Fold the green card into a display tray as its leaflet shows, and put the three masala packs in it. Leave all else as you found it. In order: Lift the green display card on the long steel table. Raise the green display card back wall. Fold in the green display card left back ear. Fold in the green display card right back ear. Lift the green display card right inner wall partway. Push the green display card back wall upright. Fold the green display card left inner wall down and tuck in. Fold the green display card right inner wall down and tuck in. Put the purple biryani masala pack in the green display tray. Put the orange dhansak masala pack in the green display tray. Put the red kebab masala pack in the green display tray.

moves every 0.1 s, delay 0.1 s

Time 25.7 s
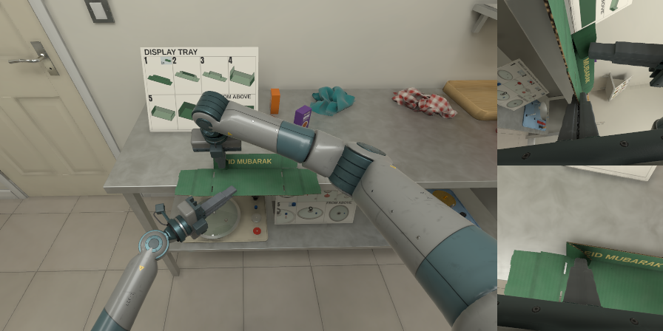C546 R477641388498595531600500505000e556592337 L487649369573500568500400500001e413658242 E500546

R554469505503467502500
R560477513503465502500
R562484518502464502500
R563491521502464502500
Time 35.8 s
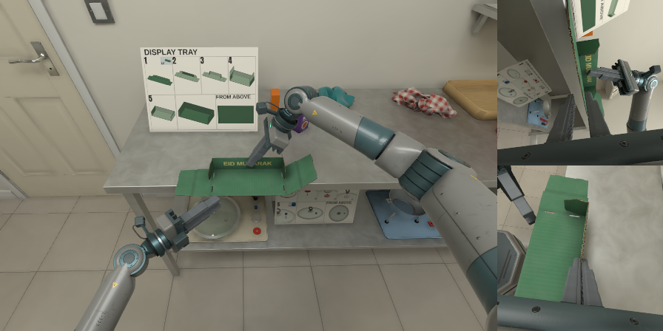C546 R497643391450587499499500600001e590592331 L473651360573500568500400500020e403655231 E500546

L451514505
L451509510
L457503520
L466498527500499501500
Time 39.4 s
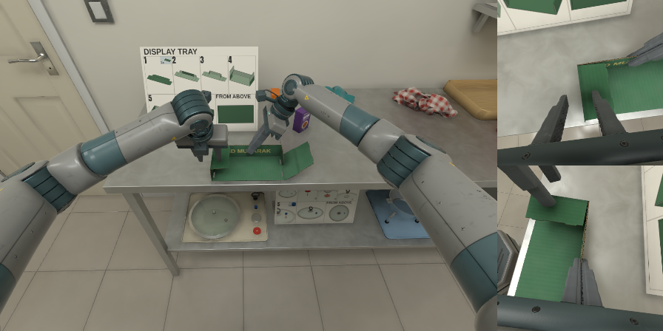C546 R497643406450587499499501600001e578587336 L468635389499591542600501501046e395595325 E500546

R500499503 L504522505501500500503
L500517501501500500489
L497510500
L494505499500500500492
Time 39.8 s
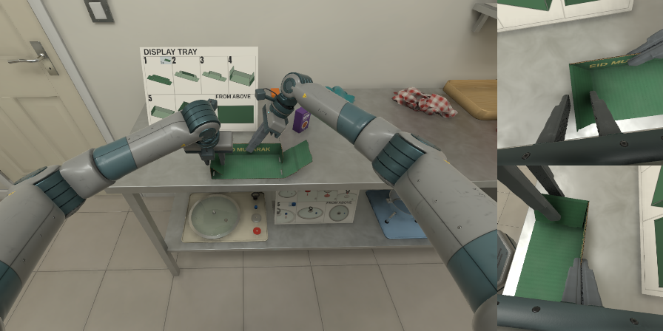C546 R497643408450587499498501600001e576586336 L470643392499591542600501501038e397599324 E500546

L494501499
L494499499500500500488
R501499499 L496498499
L496498499500500500481
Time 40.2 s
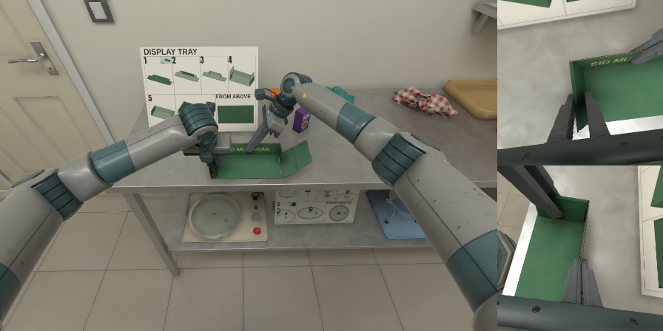C546 R497643408450586499499501600001e576586336 L469644392500591542600500501019e396599324 E500546

hold
hold
hold
L499499499500499501497
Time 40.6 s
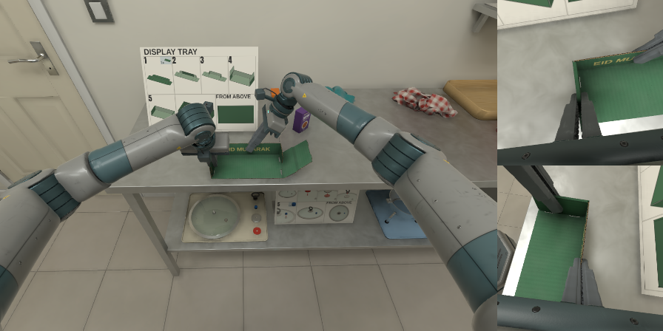C546 R497643408450587499499501600001e576586336 L468644392500591542600499501006e395599323 E500546

L499499499500499501508
L499502499
L500505499
L500507499
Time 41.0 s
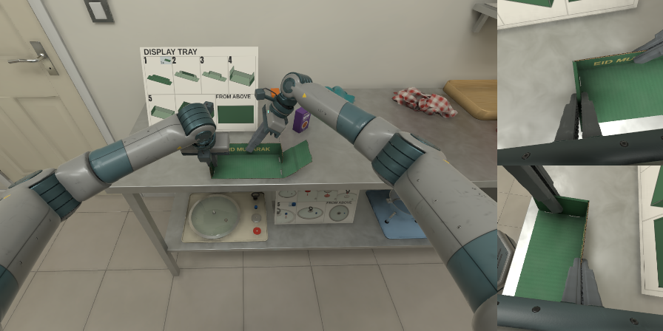C546 R497643408450587499499501600001e576586336 L468644392500591542600500501006e395599324 E500546

L500510499500500500508
L499509499500500500500
hold
L499503499
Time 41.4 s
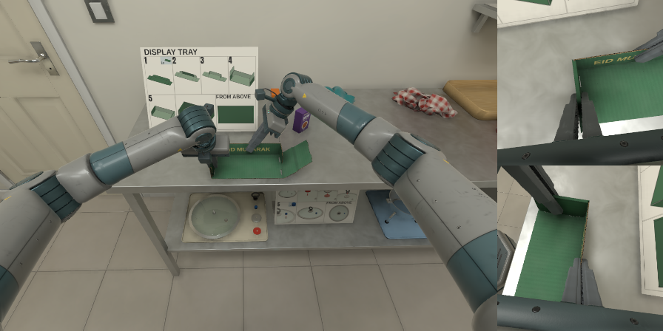C546 R497643408450587499499500600001e576586337 L468645393500591542600500501007e395600323 E500546

L499500499
L499499499
hold
hold
R501499499500500500529
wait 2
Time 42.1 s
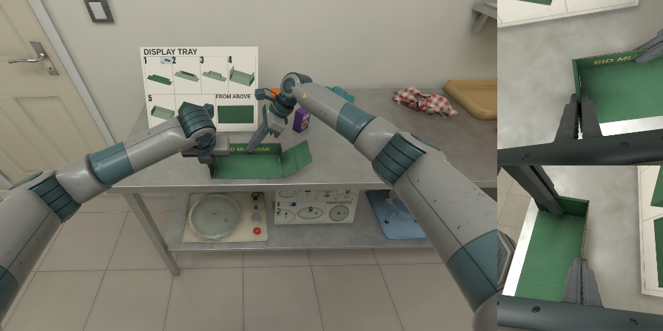C546 R497643408450587499499500600012e576586336 L468645392500591542600500501007e395600323 E500546

hold
R502496498
R512478499
R524460499500502500500
R534454497500510500505
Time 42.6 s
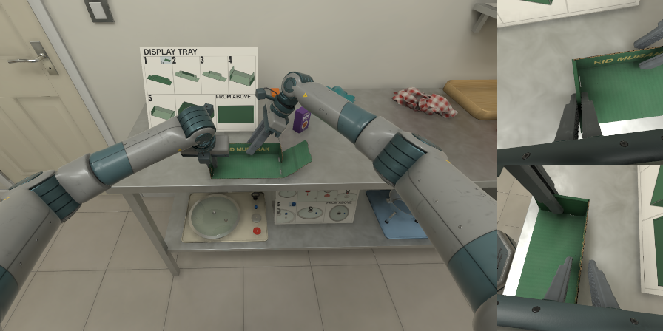C546 R499640408450587499499501600030e580584336 L468645392500591542600500501007e395600323 E500546

R539460494500520499503
R541469491499527499500 L501499499
R542475490498531499500
R543479489498532499500
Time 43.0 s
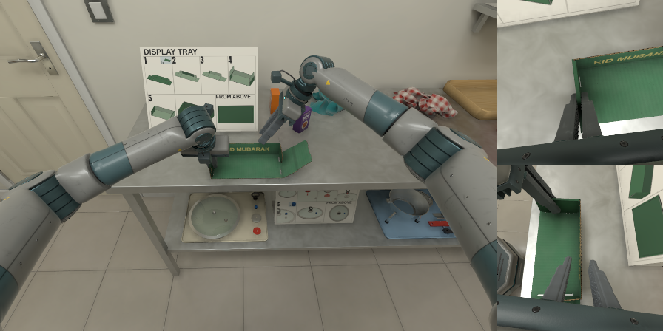C546 R510628407452587508516500599033e592581333 L468645392500591542600500501007e395600323 E500546

R544483489498532499504
R545486488498532499500
R546488488498532499500
R546491487498532499500
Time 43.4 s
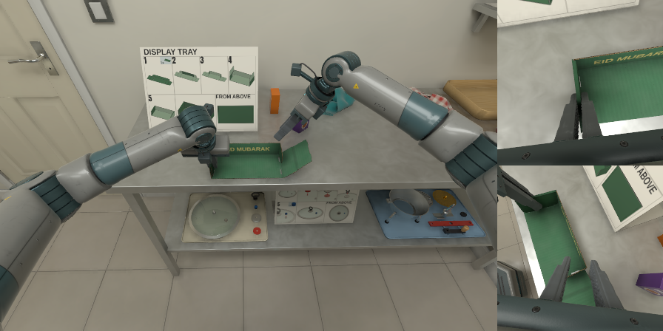C546 R524622404458588523550502586037e608579327 L468645392499591542600500501007e395600323 E500546

R546493487499532499503
R546496487499532499500
R546498487499532498500
R546502487498532498500
